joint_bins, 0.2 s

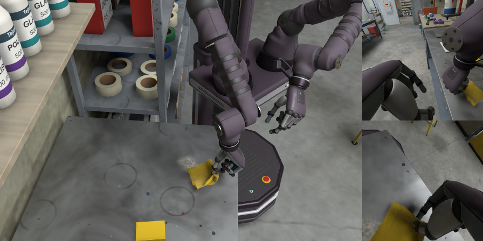R joints 70 9 41 123 -23 43 -77, 351 -497 929, -21 -44 -87, 39 78 -49, 0, tips 15 31 141, 15 46 142, 7 37 68, -9 35 59, -22 35 54. L joints -12 47 47 96 118 -30 -115, 400 -317 1080, -27 -42 -87, -85 53 0, 17, tips 15 -18 139, 15 -66 141, 7 -35 80, -9 -32 70, -22 -32 63. Torso joints 542. Camera 886 -1092 1968, -55 45 -71, 63 77 0

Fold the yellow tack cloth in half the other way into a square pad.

126 128 128 130 126 127 132 0 128 128 128 128 128 128 128 128 128 128 128 128 128 128 128 128 128 128 128 128 128 128 38 128 128 128 128 128 128 128 128 128 128 128 128 128 128 128 128
